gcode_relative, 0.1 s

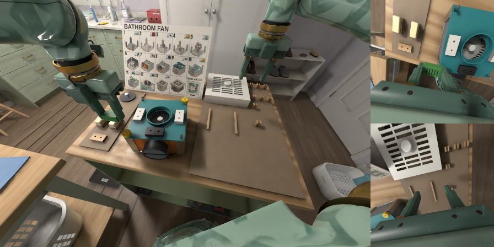R 508 -369 1033, 0 0 -100, -49 -87 0, 60. L 474 104 1015, 0 1 -100, -42 -91 -1, 43. Base. Head -17 50. Camera 186 -23 1263, 61 -19 -77, -29 -96 0

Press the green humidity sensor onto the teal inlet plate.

T2 G91 G1 X-9.1 Y-17.5 Z1.9 A0.0 B0.0 C0.6 S32.9
